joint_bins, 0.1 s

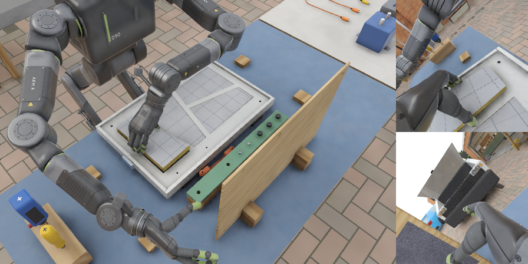R joints 73 45 -76 55 -154 -18 -39, 754 -298 180, 50 87 0, 87 -50 0, 96, tips 15 -17 120, 21 111 122, 4 111 122, -13 111 119, -29 109 99. L joints 84 3 -86 93 76 -58 1, 378 -183 69, 1 2 -100, -4 100 2, 86, tips 15 9 124, 21 -93 128, 4 -90 126, -12 -92 122, -28 -91 109. Torso joints 225. Base. Camera 925 -498 904, -42 43 -80, 71 70 0

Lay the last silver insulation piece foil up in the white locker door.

128 128 128 128 128 128 128 255 128 128 128 128 128 128 128 128 128 128 128 128 128 128 128 126 128 130 125 133 128 124 189 128 128 128 128 128 128 128 128 128 128 128 128 128 128 128 128 128 128 128
